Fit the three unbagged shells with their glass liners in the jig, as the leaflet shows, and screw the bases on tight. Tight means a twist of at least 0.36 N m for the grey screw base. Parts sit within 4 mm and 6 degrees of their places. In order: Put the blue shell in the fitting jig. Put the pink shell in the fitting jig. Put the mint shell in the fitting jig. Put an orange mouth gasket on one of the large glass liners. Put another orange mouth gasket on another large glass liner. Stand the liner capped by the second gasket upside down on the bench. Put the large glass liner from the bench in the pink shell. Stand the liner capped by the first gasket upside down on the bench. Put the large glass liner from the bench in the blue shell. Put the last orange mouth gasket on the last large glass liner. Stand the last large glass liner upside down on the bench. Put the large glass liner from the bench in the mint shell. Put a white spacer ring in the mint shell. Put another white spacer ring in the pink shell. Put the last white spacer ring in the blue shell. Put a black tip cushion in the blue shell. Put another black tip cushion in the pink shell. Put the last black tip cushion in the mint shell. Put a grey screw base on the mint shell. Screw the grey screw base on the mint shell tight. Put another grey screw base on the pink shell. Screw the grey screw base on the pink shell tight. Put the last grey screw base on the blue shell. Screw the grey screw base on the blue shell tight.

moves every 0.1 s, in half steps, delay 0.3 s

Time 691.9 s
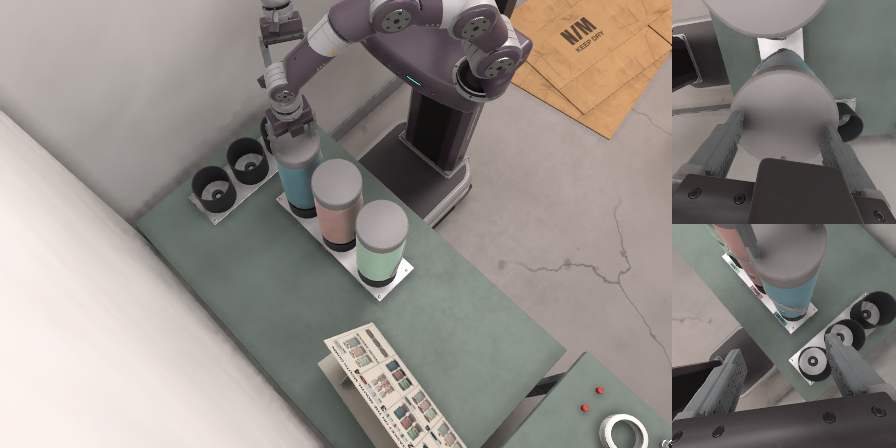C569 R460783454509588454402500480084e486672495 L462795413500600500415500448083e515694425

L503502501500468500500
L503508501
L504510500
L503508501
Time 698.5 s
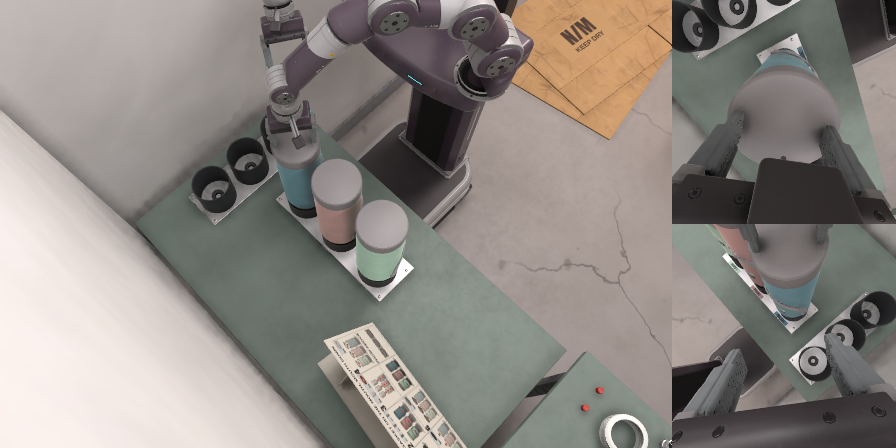C569 R461783454509588454402500480084e486672495 L462797414500600500599500511083e514696424

L504532498500518500500
L504532498500516500500
L504532498500512500500
L504532498500510500500
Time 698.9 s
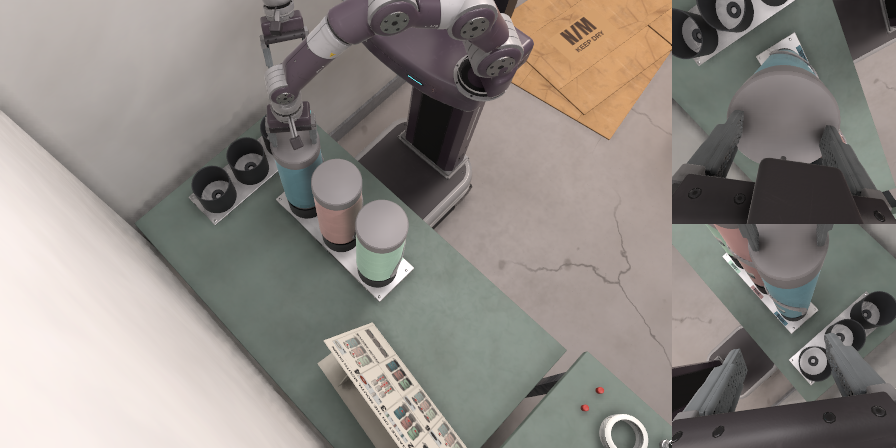C569 R461783454509588454402500480084e486672495 L462797414500600500600500504083e514696424

L504532498500510500500
L504532498500510500500
L504532498500510500500
L504532498500510500500
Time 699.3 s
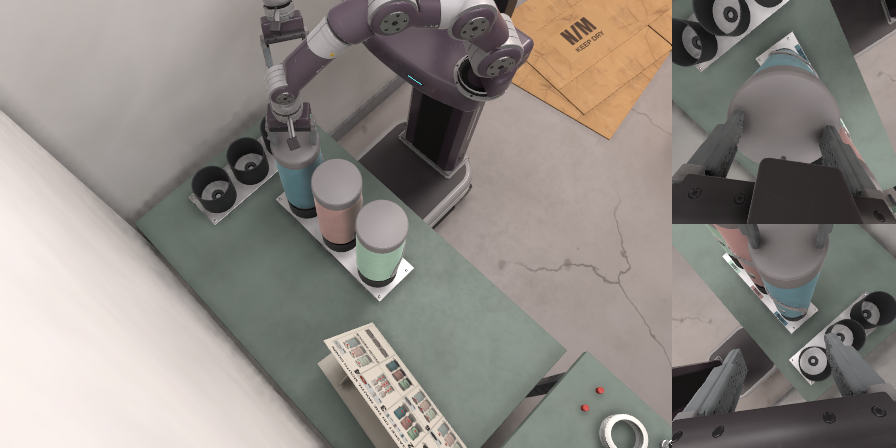C569 R461783454509588454402500480084e486672495 L462797414500600500600500499083e514696424

L504532498500510500500
L504534498500510500500
L504532498500510500500
L504532498500510500500
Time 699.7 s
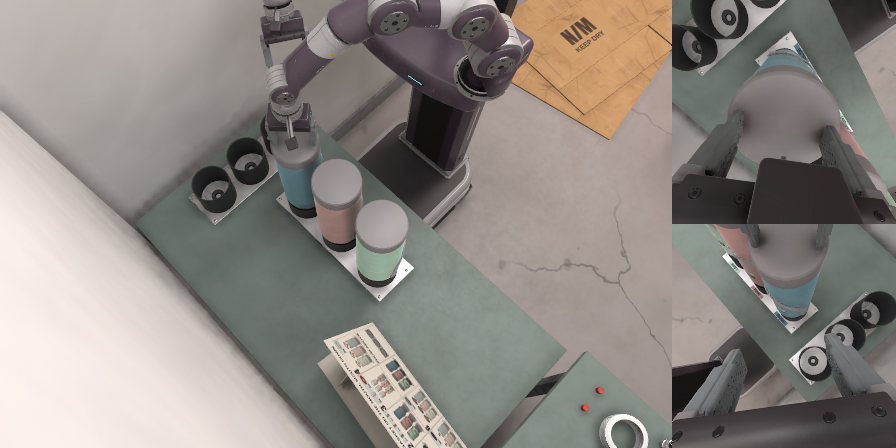C569 R461783454509588454402500480084e486672495 L462797414500600500600500494083e514696424

L504532498500510500500
L504534498500510500500
L504532498500512500500
L504532498500512500500
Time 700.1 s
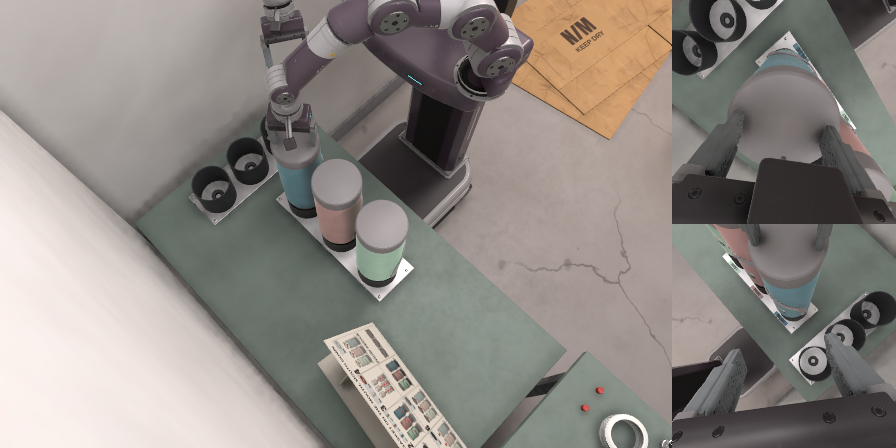C569 R461783454509588454402500480084e486672495 L462797414500600500599500489083e514696424

L504532498500510500500
L504534498500510500500
L504532498500510500500
L504532498500510500500
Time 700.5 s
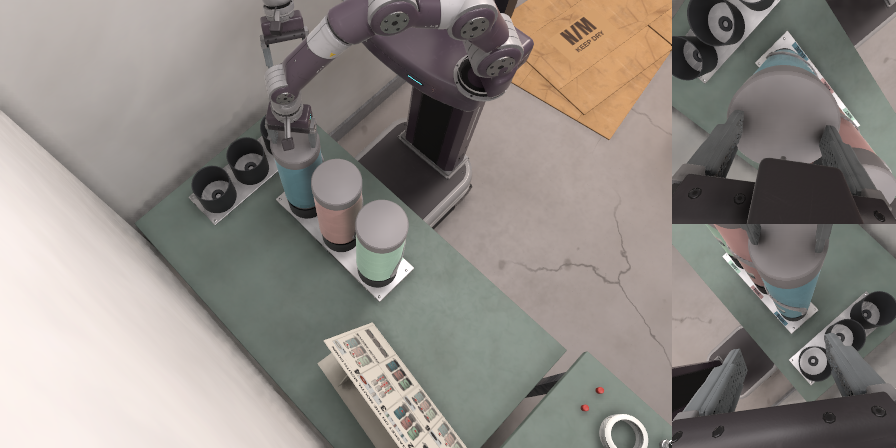C569 R461783454509588454402500480084e486672495 L462797414500600500599500484083e514696424

L504532498500512500500
L504534498500512500500
L498502496500498500500
hold
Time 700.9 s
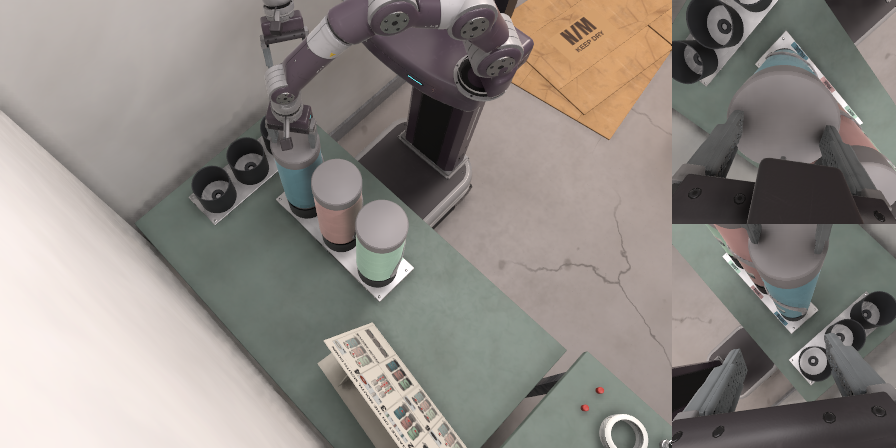C569 R461783454509588454402500480084e486672495 L462797414500600500598500480083e514696424

hold
hold
hold
L503502501
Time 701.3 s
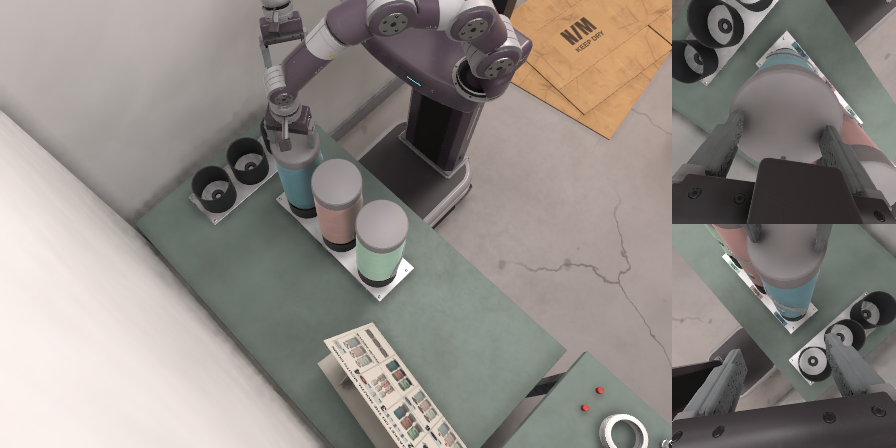C569 R460783454509588454402500480084e486672495 L461797413500600500598500481083e514695424

hold
L502504499
L502512499
L503522501
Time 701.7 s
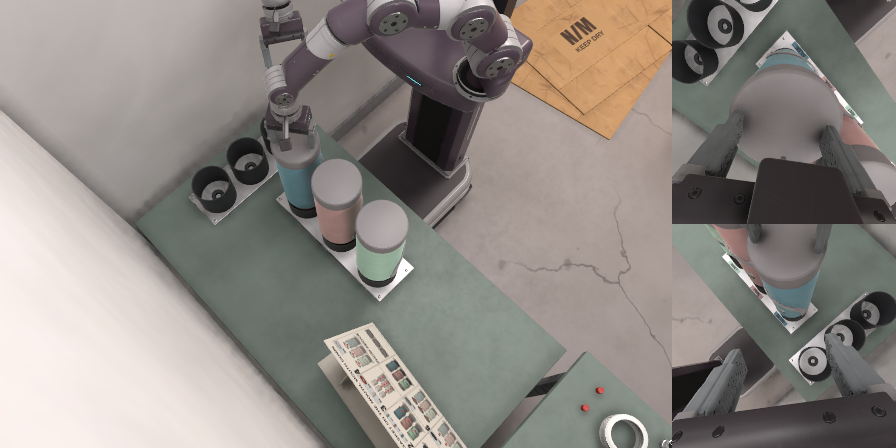C569 R460783454509588454402500480084e486672495 L462797413500600500598500481083e514695424

L503532501
L502536499
L502540499
hold
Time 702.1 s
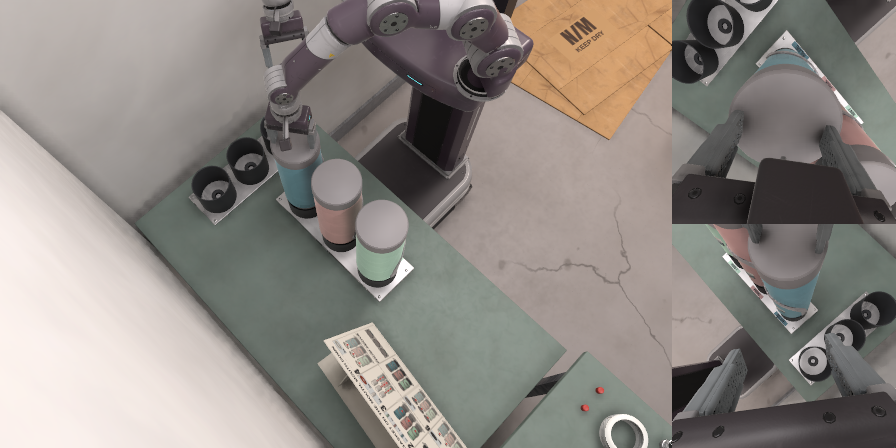C569 R461783454509588454402500480084e486672495 L462797413500600500598500481083e514696424

L502538499
L502534499
L502534499500506500500
L502532499500510500500
L502532499500510500500
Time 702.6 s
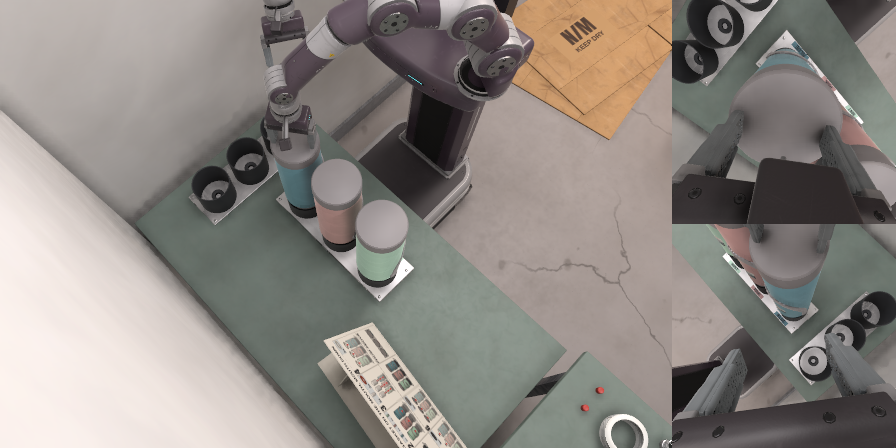C569 R461783454509588454402500480084e486672495 L461797413500600500598500481083e513696424

L504532500500512500500
L504532500500512500500
L504534500502512499500
hold
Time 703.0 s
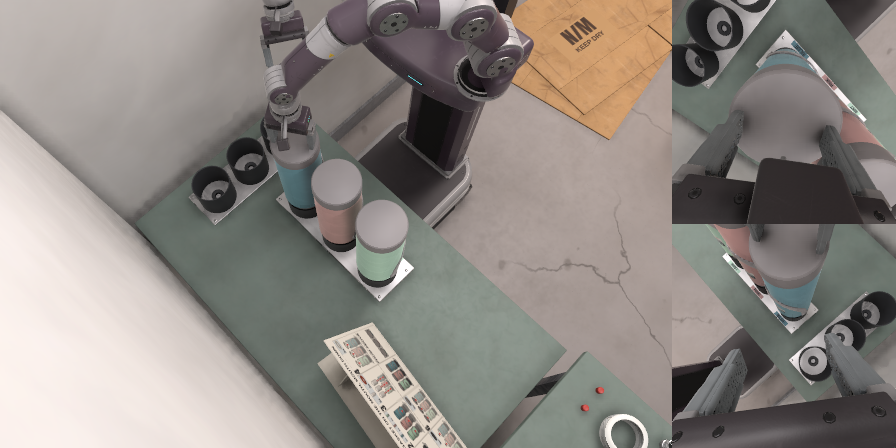C569 R461783454509588454402500480084e486672495 L461797413500600500597500476083e513696424

hold
hold
L504532500
L504532500500506500500
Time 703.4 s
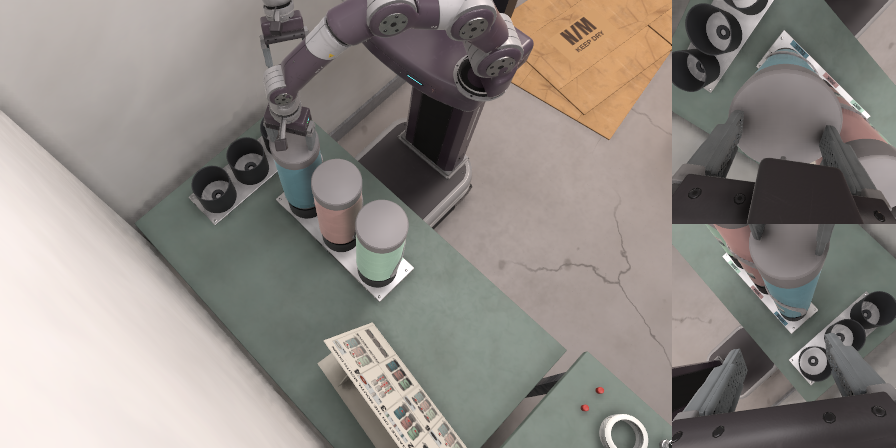C569 R461783454509588454402500480084e486672495 L461797413500600500596500472083e513696424

L504534500500508500500
L504534500500508500500
L504532500502508499500
hold
L506532499500506500500
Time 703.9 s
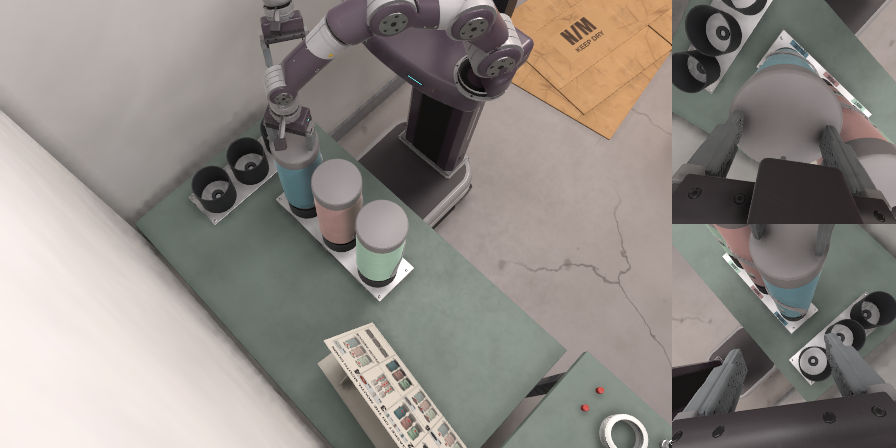C569 R461783454509588454402500480084e486672495 L461797413500600500595500470083e513696424

hold
hold
L504522500502504499504
L504506500
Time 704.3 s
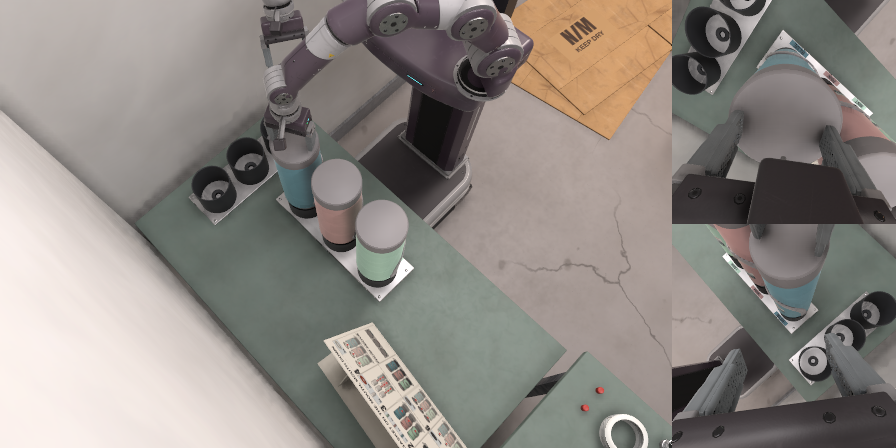C569 R461783454509588454402500480084e486672495 L461797413500600500595500469083e513696424

L503482501
L503456501500502500500
L512440501498498501500
L530446501500492500503
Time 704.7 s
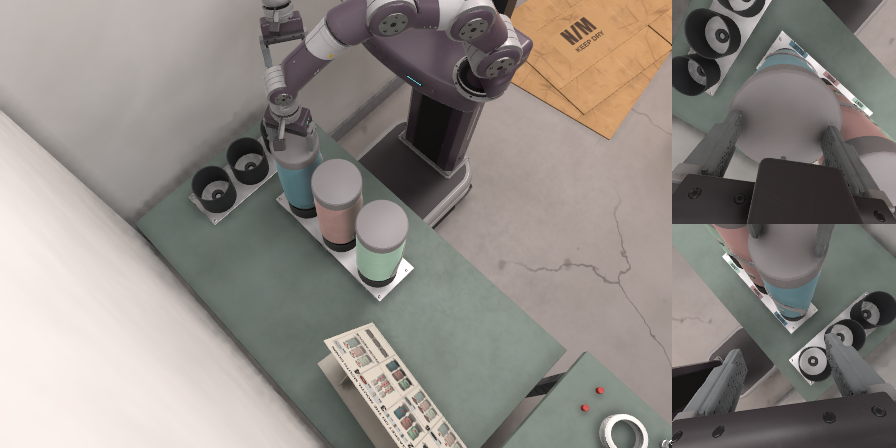C569 R460783454509588454402500480084e486672495 L461796413500600500595500468087e514696424

L554456500500482500500
L572466501500474500500
L577476501500472500500
L576484499501472497500
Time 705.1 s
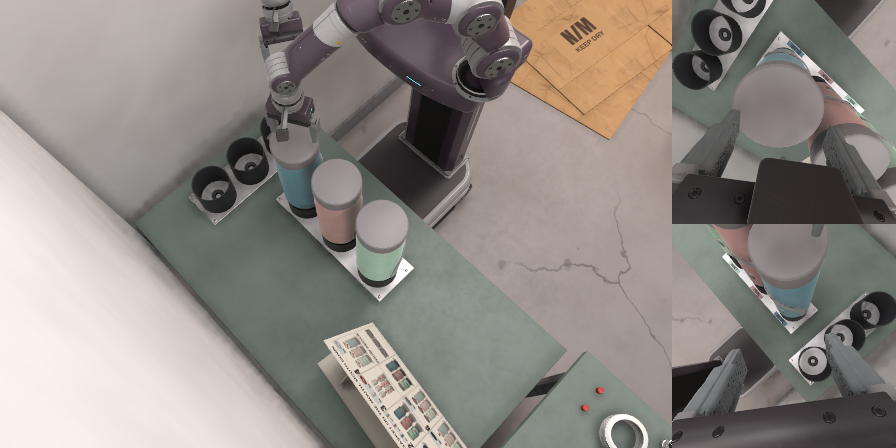C569 R460783454509588454402500480084e486672495 L465785413500600500596500472090e519689425

L572490501501472497500
L572494506499472498500
L572496506499472498500
L572498506501472497500
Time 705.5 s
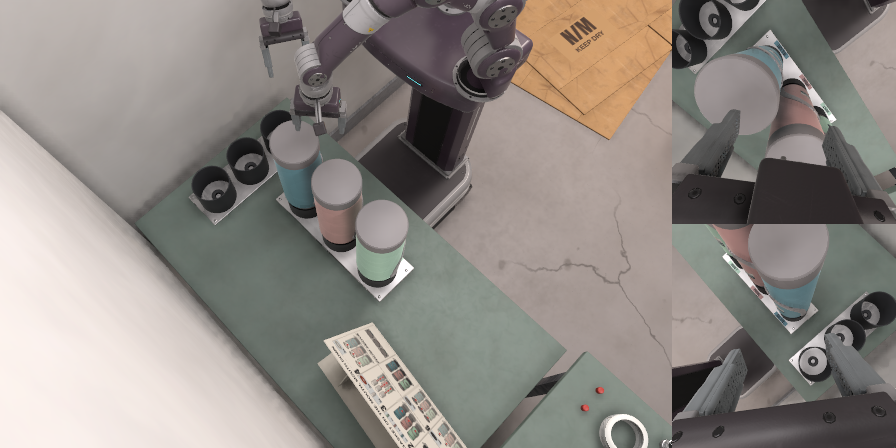C569 R460783454509588454402500480084e486672495 L480781413500600500600500492090e532680427

L570496505501472497500
L565496505499472498500
L549498504499478498500
L532498502500486500500
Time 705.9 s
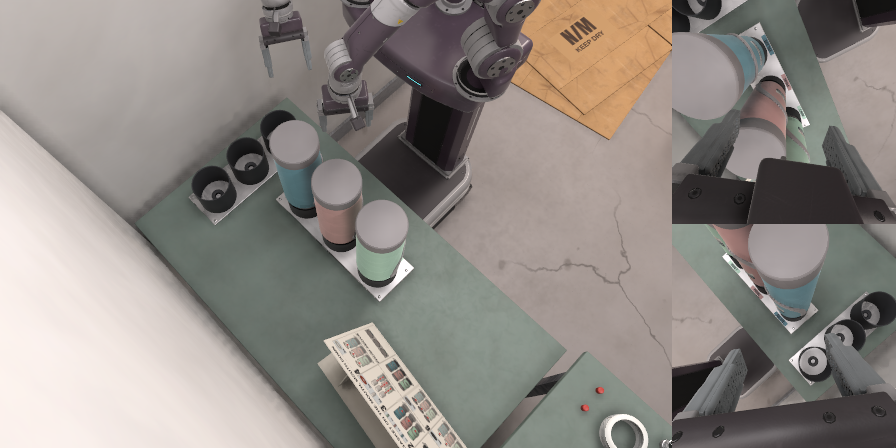C569 R460783454509588454402500480084e486672495 L495780415500600500599500513090e542675428

L516500501
hold
hold
hold
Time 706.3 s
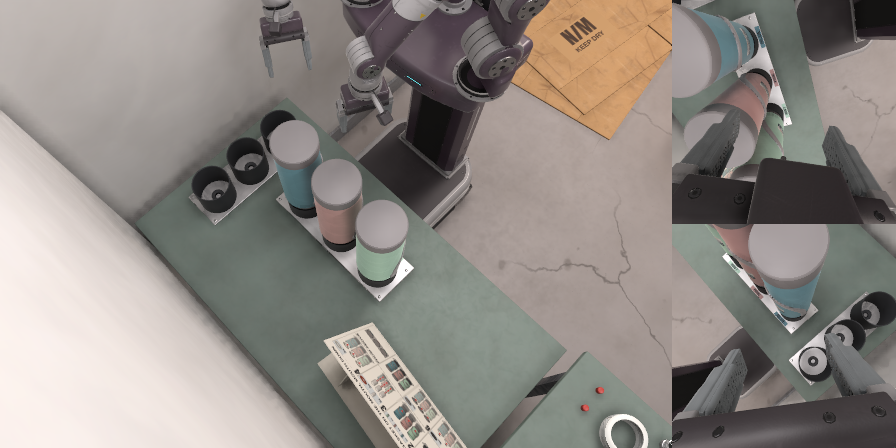C569 R460783454509588454402500480084e486672495 L504780415499600500596501527090e551673430

hold
hold
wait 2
L500500500
hold
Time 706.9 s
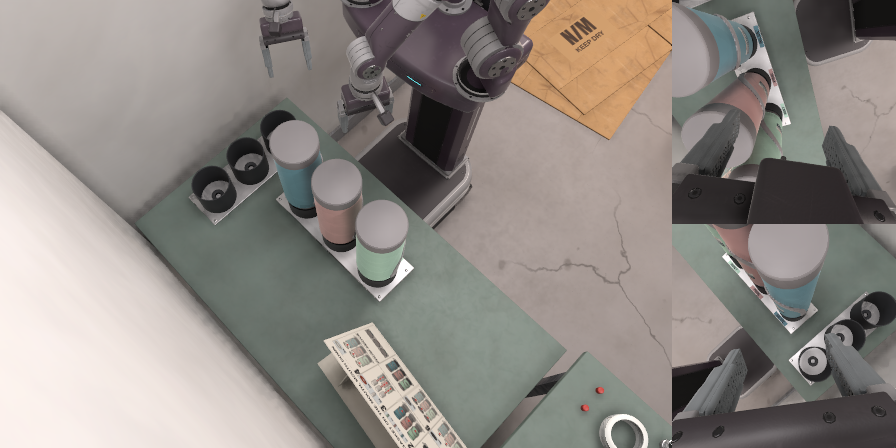C569 R460783454509588454402500480084e486672495 L504780415500600500596500527090e551673430

hold
hold
hold
hold
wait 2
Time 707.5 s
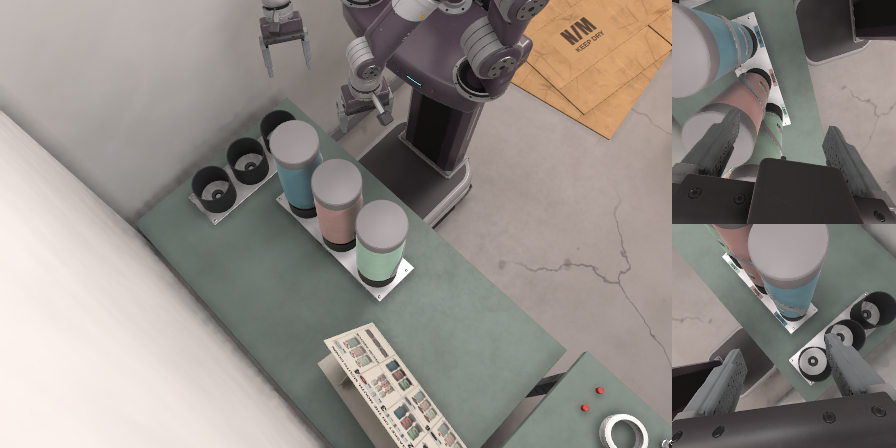C569 R460783454509588454402500480084e486672495 L504780415500600500596500527090e550673430

hold
hold
hold
hold
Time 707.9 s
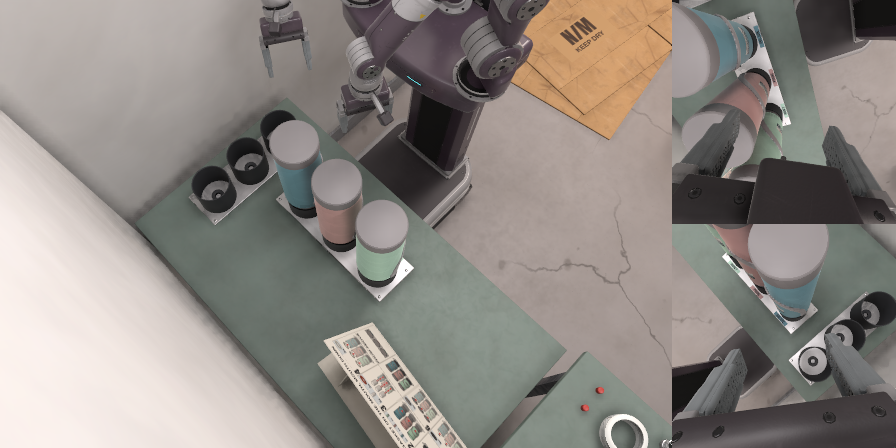C569 R460783454509588454402500480084e486672495 L504780415500600500596500527090e550673430

done
